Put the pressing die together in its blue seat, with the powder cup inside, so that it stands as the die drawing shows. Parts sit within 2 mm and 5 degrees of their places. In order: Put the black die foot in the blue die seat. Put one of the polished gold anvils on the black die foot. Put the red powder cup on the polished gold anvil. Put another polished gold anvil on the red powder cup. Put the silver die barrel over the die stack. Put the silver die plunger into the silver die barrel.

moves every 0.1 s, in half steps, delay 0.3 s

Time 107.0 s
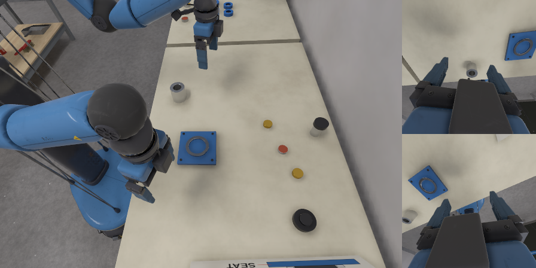C556 R470611291500600500466500406094e393571304 L500611397500600500466500406094e424576408

hold
R495500504500496497500
R492502509502490493500
R485504516504484492500
R478502521506482491500
R470504530504480489500
R462504539504478489500
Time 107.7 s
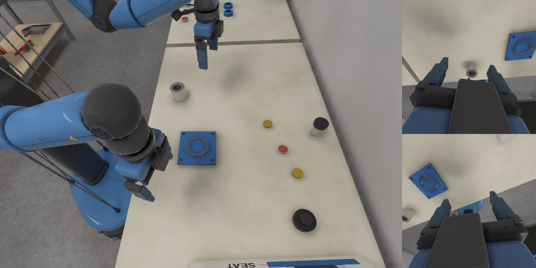C556 R468612293504600502473503404094e390574305 L500611397500600500466500406094e424576408

R456504545506478488500
R453504548508476487500
R449504546506474485500
R446502545506472485500
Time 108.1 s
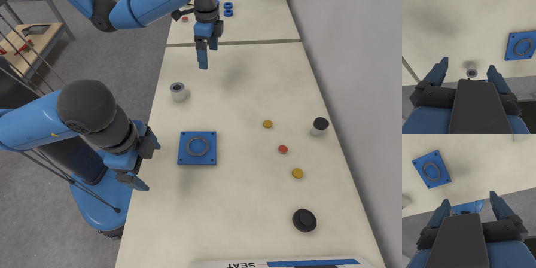C556 R460613301512599507489508401094e378581308 L500611397500600500466500406094e424576408

R446500545508472484500
R446500548508470484500
R444502549508470484500
R447504550508470484500
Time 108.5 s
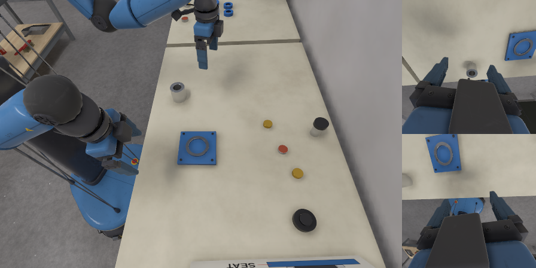C556 R449613311521597515511513401094e363586311 L500611397500600500466500406094e424576408

R448506551508470484500
R447506552508470484500
R446504551508468484500
R446500551508468484500
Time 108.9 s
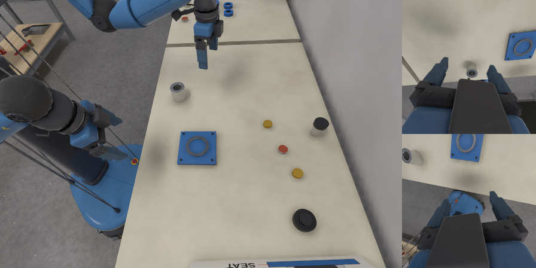C556 R437614322529592526535515408094e346589313 L500611397500600500466500406094e424576408

R444500552508470484500
R444502552508470484500
R443502550508470484500
R443500548508472484500
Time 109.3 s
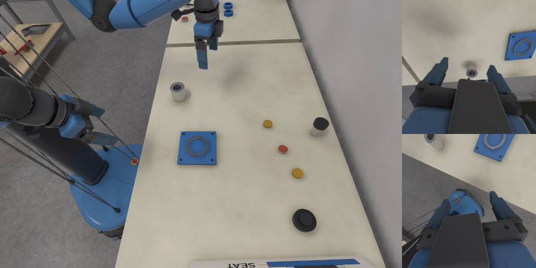C556 R425614334532587538558514420094e331589314 L500611397500600500466500406094e424576408

R442500549508472484500
R440502550506474485500
R444502549508476487500
R454500542508476487500
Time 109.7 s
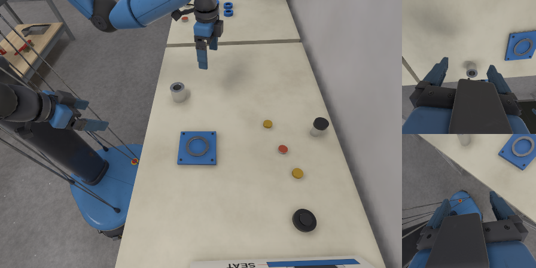C556 R414614344533581549574510433094e319587313 L500611397500600500466500406094e424576408

R462500536506476488500
R466502531506480491500
R472502523506482491500
R480500517506484491500
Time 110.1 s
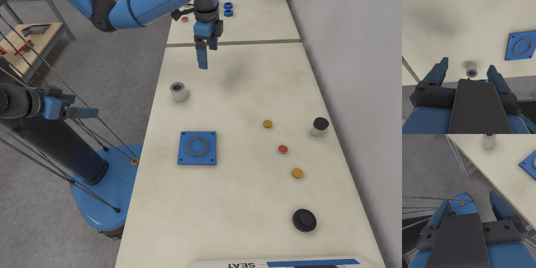C556 R402615354530575559587504450094e306583309 L499611397500600500466500406094e424576408

R488500511502488493500
hold
hold
hold
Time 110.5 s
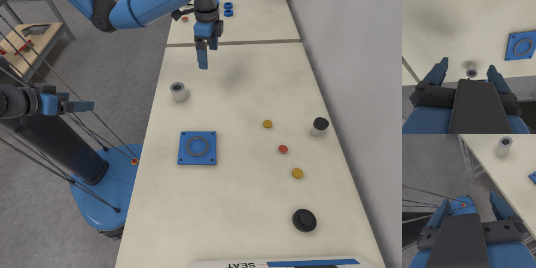C556 R398615359528571565592500461094e303581307 L500611397500600500466500406094e424576408

B501500499
B505499497
B510498493
B514497490
B518496486
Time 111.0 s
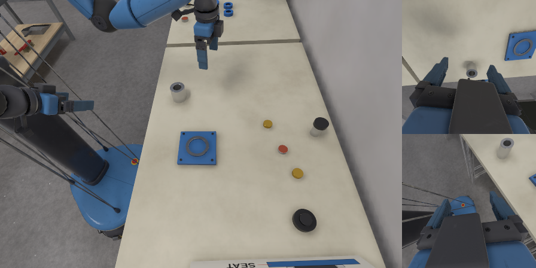C556 R398615358528571565592499461094e303581307 L500611396500600500466500406094e425576407

B523495483
B527495481
R502500499 B530494479
B532493476
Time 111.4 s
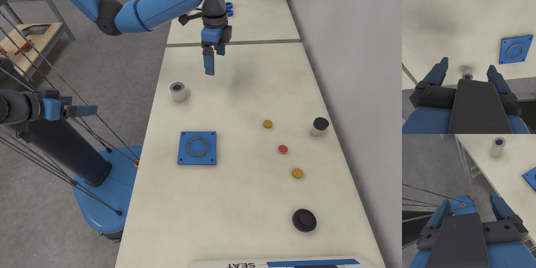C556 R404615351531571563590499457094e307581304 L508611385500600500462500408094e433576399

B535493474
B537493473
B538492472
B538491472
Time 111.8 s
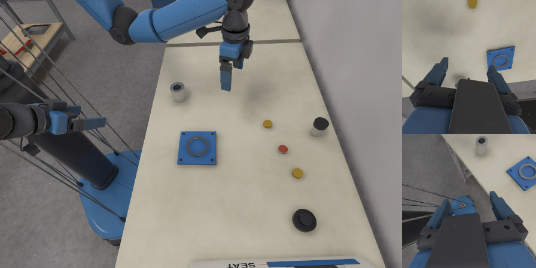C556 R414615341534571562588500452094e313581301 L519611368500600500456500410094e443576389

B538492472
B538492472
B537492473
L498498501 B536492474
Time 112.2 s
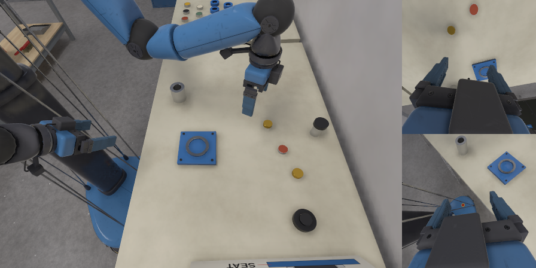C556 R427615323540571558583500444094e323581292 L534611340500600500448500415094e462576366

B533493476
B530494478
B527495480
B524495483
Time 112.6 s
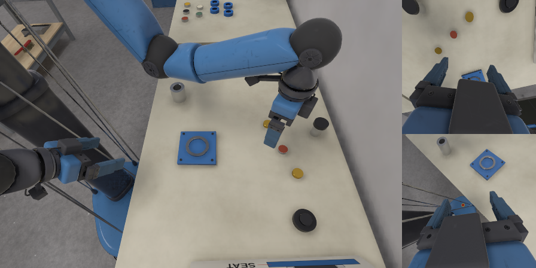C556 R436615308544571555578500437094e331581285 L545611316500600500441500419094e475576348

B519496486
B515497489
B510498492
B506499496
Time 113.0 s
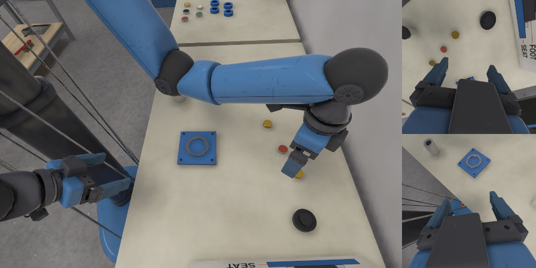C556 R441615298547571552575500433094e334581281 L550611300500600500437500422094e481576337

hold
hold
hold
hold
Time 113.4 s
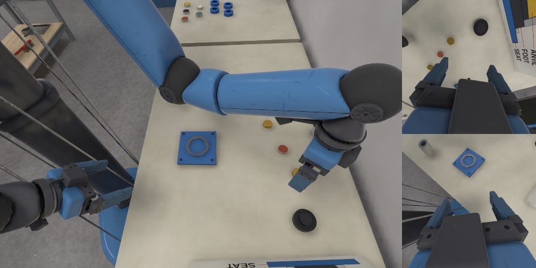C556 R443615294548571552573500432094e337581278 L552611294500600500436500423094e485576331

hold
hold
R500504500 L500504500
R500516500e500516500 L500516500e500516500
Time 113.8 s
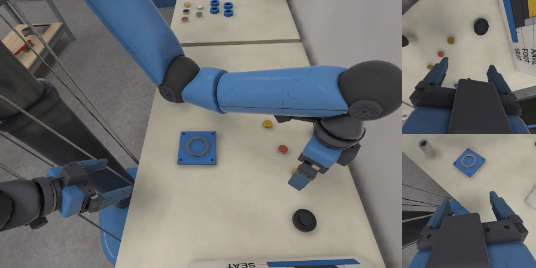C556 R443615294548571551573500432094e336581279 L552611295500600500436500423094e485576331

R498532501e500534500 L498532501e500534500
R500542500e500542500 L498542501e500544500
R500546500e500542500 L500546500e498542501
R500544500e500540500 L502544499e500542500
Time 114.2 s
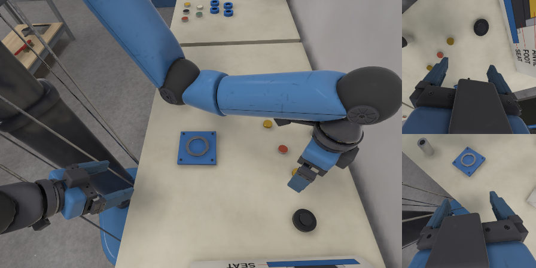C556 R443619294548571551573500432094e336585279 L552615295500600500436500423094e484579331

R500532500e500542500 L500534500e502540499
R500516500e502528499 L500516500e502526499
hold
hold
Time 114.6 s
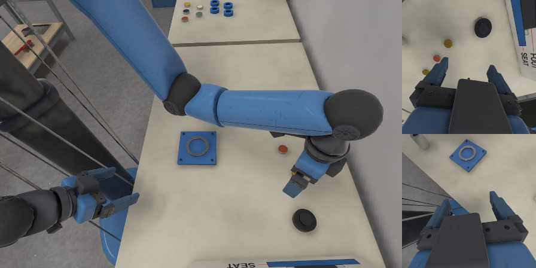C556 R443628294548571552573500432094e336594279 L552624295500600500436500423094e484588331

hold
hold
L501504494500498500488
L504510489500494500500
L508514484500492500500
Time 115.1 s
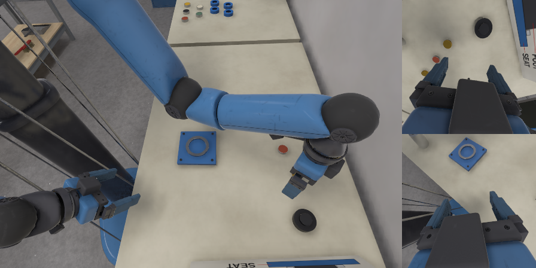C556 R443629294548571551573500432094e337595279 L552625295500600500436500423094e485589331

L510518480500492500500
L512524476500490500500
L514528472500488500500
L519532466499488498500
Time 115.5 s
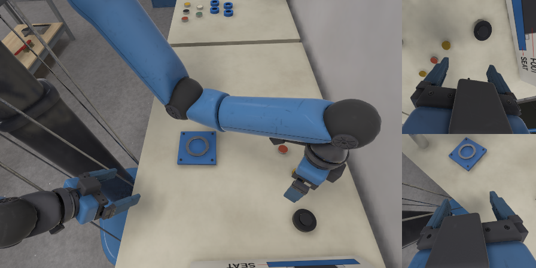C556 R443629294548571551573500432094e337595279 L553627292500600500439500421082e486588330

L521536462499488498500
L520540460500488500500
L518544461500488500500
L516548471499488498500
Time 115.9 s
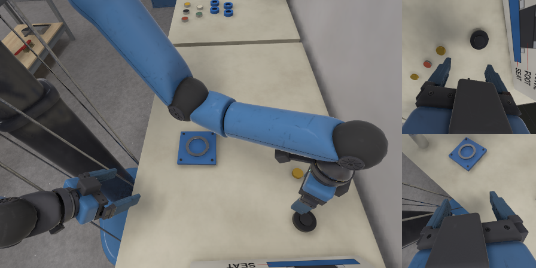C556 R443629294548571551573500432094e337595279 L557634285500600500446500416082e489585325

L512550479499488498500
L504550489500488500500
L500546497500488500500
L500540500499490498500
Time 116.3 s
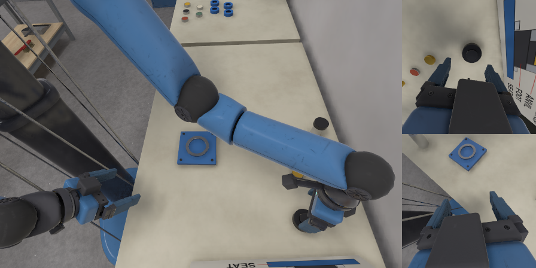C556 R443629294548571551573500432094e337595279 L560644278500600500455500411082e494579321

L501530502499490498500
L501522502499492498500
L502514499500494500500
L500506500500496500500
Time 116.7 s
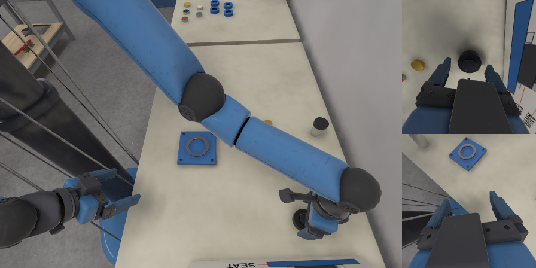C556 R443629294548571551573500432094e337595279 L561654277500600500462500407082e496577319

hold
hold
hold
L499498498
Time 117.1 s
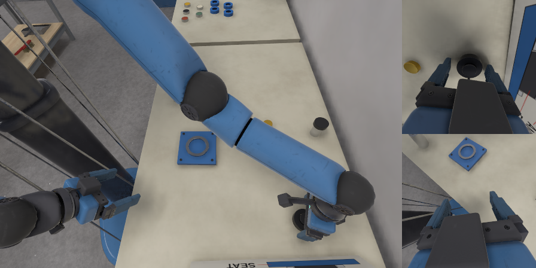C556 R443629294548571551573500432094e337595279 L561657277500600500466500406082e496576319

L499498496500500500460
L499498496500500500460
L499498498500500500460
L500500500500500500460
L500500500500500500460
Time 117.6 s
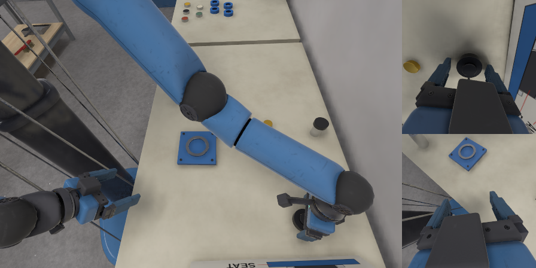C556 R443629294548571551573500432094e337595279 L561656276500600500466500406082e497576319

L500500500500500500490
L500500500500500500490
L500500500500500500490
hold
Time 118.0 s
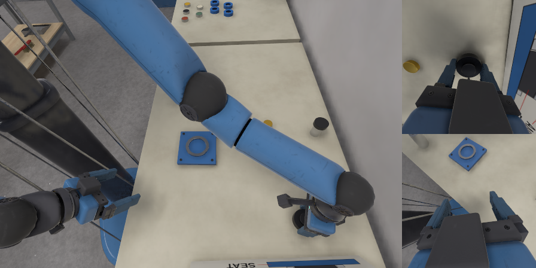C556 R443629294548571551573500432094e337595279 L561656276500600500466500406058e497576318

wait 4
L500492500
L499482498
L499468498
L498460501
L496452505
L491452512
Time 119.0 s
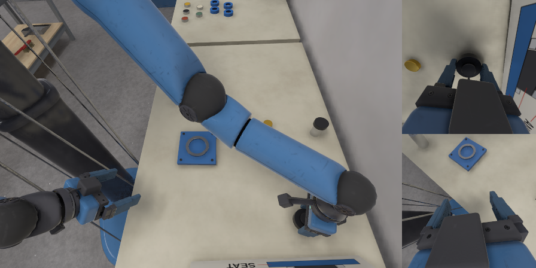C556 R443629294548571551573500432094e337595279 L561653276500600500466500406058e495577319

L477460520
L460472530
L446484541
L437492550
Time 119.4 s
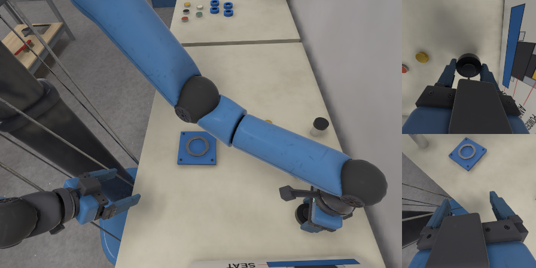C556 R443629294548571552573500432094e337595279 L558644278500600500466500406058e491582322

L433496558
L433494560
L430498557
L428502554
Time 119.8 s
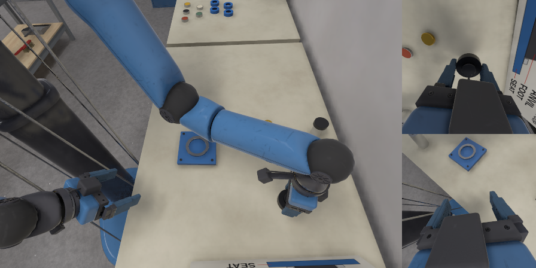C556 R443629294548571552573500432094e337595279 L545642289501600500466500406058e478593332

L432500556
L438498557
L439498556
L437498552
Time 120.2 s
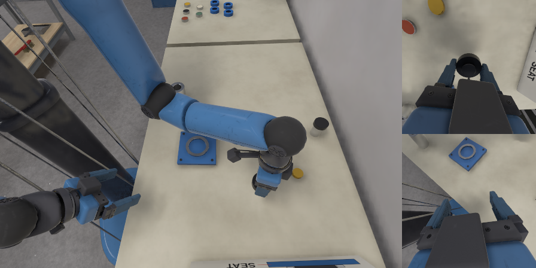C556 R443629294548571552573500432094e337595279 L530642301501600500466500406058e463600342

L434498552
L432498553
L432498553
L434498555
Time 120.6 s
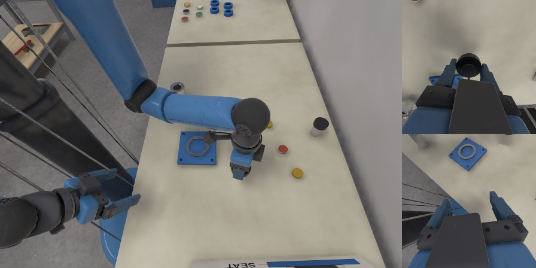C556 R443629294548571552573500432094e337595279 L519642312501600500466500406058e452603349

L432496553
L434496549
L439498546
L446498541
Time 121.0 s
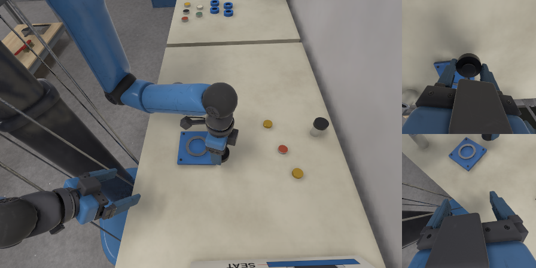C556 R443629294548571552573500432094e337595279 L502642325501600500466500406058e432603359

L456506535
L466514531
L480524520
L492528509
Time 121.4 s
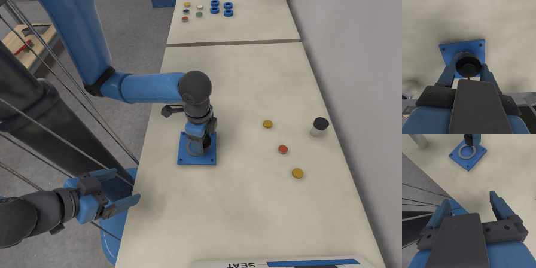C556 R443629294548571551573500432094e337595279 L490642334500600500466500406058e418599365

L497524502
L500516500
L500506500
hold
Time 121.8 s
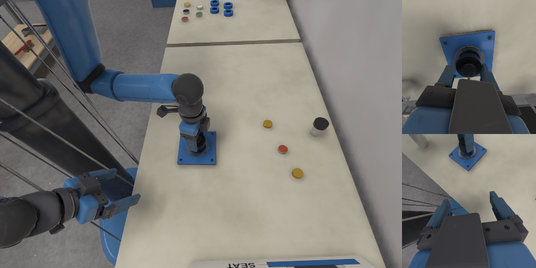C556 R443629294548571551573500432094e337595279 L487648337500600500466500406058e413598365

hold
hold
L499502498
L498506497
L496506498
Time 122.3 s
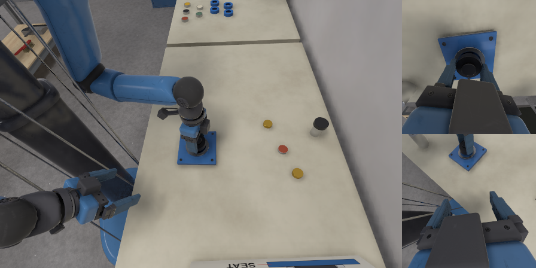C556 R443629294548571551573500432094e337595279 L487649337500600500466500406058e413598366

L497504500
L500506500
L500506500
L500504500
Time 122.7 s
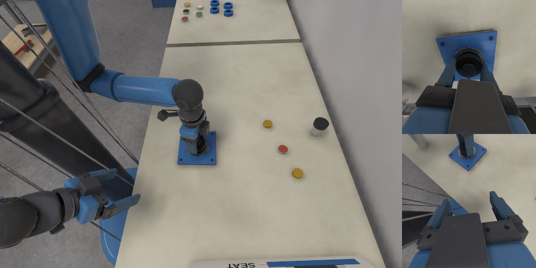C556 R443629294548571551573500432094e337595279 L487651337500600500466500406058e412597366

L499502498
L499500498
hold
hold
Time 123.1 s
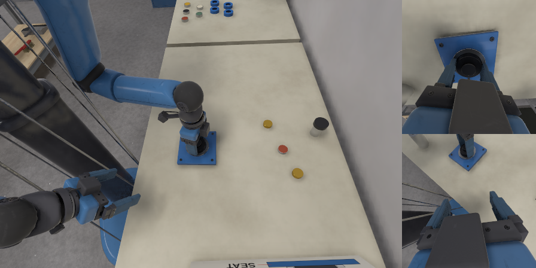C556 R443629294548571551573500432094e337595279 L487653337500600500466500406058e412597366

hold
L500500503
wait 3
L500500500
hold
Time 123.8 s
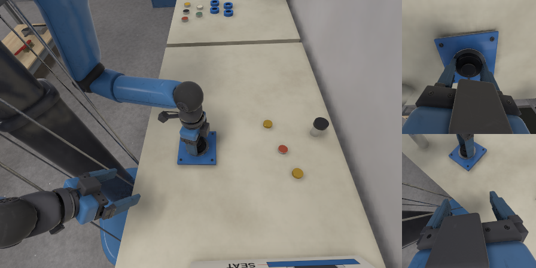C556 R443629294548571551573500432094e337595279 L487653337500600500466500406058e412597366

hold
L500502500500500500514
L500502500500500500510
hold
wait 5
